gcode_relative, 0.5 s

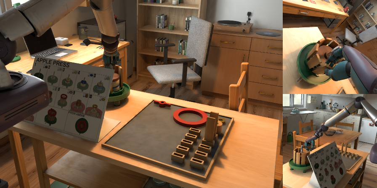R 677 41 179, 0 -1 -100, 85 52 -1, 8, tips 15 35 125, 24 58 125, 6 58 125, -10 41 64, -22 39 58. Base. Camera -425 -663 651, 82 39 -41, 43 -90 1

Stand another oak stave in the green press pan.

G91 G1 X-0.4 Y0.3 Z-7.2 A0.0 B0.0 C0.0 S8.4
M100 (thumb) -0.1 -4.1 0.7
M100 (index) 0.4 2.2 1.1
M100 (middle) 0.1 1.7 0.6
